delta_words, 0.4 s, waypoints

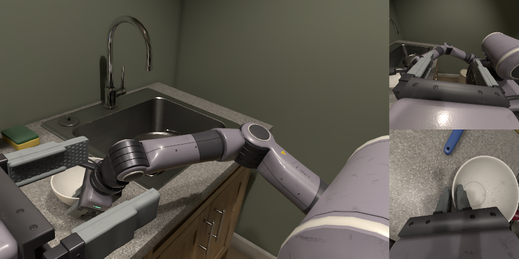R -199 480 469, -57 80 20, -11 -31 94, 19. L -60 178 213, 64 7 77, 77 2 -64, 94. Camera 1428, 6 48 87, 99 -13 0

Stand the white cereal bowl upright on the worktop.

R down 1 tipaway 0 open 36 L right 0
